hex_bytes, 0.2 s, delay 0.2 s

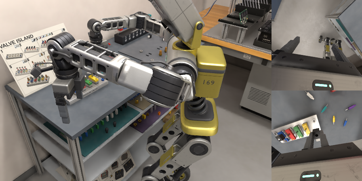R -206 668 1202, 1 100 0, 73 -1 68, 21. L -194 489 587, 0 100 0, 15 0 99, 110. Base. Camera 805, 0 59 81, 100 -1 0

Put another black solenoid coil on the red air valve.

7F25997E27FD8087BBDC9800800800800800800000800800800
